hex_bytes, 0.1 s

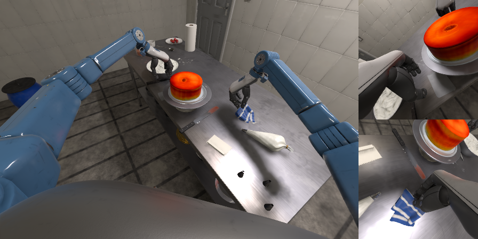R 371 587 635, 30 93 -19, -86 35 36, 0, tips 21 56 177, 31 74 179, 6 73 178, -18 70 172, -39 73 155. L -114 519 861, 0 100 0, -91 0 -40, 60, tips 21 -26 177, 30 -107 178, 6 -107 178, -18 -108 172, -39 -110 155. Camera 652, 0 75 66, 100 0 0

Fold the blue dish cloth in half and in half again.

7F487B842800800800FFF8008008008008008008008008008008008008008008008017FE8008008008008FB800800800800800800800800800800800800800800800
